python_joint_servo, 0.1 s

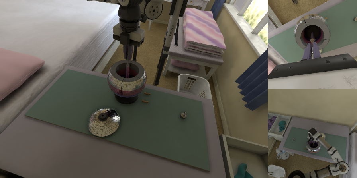R joints 66 101 -74 121 -72 97 -112, 629 -23 282, 0 0 -100, 17 98 0, 7. Torso joints 647. Base. Camera 1069 97 604, -64 -12 -76, -26 96 7
arm.servo_j([1.155, 1.770, -1.290, 2.120, -1.250, 1.701, -1.953])
arm.gripper.move(0.007)
torso.move(0.647)
base.move(0.000, 0.000, 0.000)

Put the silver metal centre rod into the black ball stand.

arm.servo_j([1.156, 1.757, -1.314, 2.131, -1.273, 1.687, -1.947])
arm.gripper.move(0.000)
